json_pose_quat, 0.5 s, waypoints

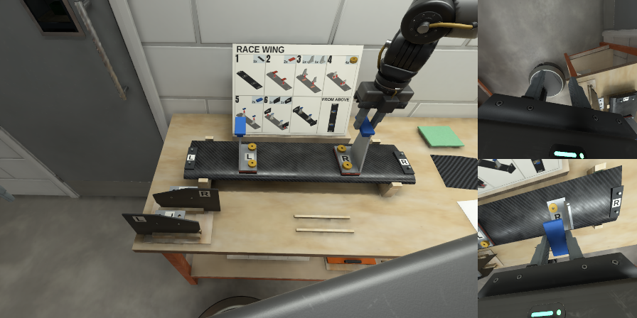R 481 -474 248, 0 0 -100, -28 -96 0, 31. L 441 401 273, 0 0 -100, 69 -72 0, 46. Base. Head -15 52. Camera 123 -18 683, 60 -16 -79, -25 -97 0
{"right": {"position": [0.481, -0.474, 0.248], "rotation": [0.000, -0.990, 0.142, 0.002], "gripper": 0.031}, "left": {"position": [0.441, 0.401, 0.273], "rotation": [0.001, 0.927, 0.374, 0.001], "gripper": 0.046}, "base": [0.000, 0.000, 0.000], "head": [-0.258, 0.908]}

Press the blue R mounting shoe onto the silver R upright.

{"right": {"position": [0.490, -0.511, 0.231], "rotation": [-0.001, -0.990, 0.144, 0.003], "gripper": 0.001}}
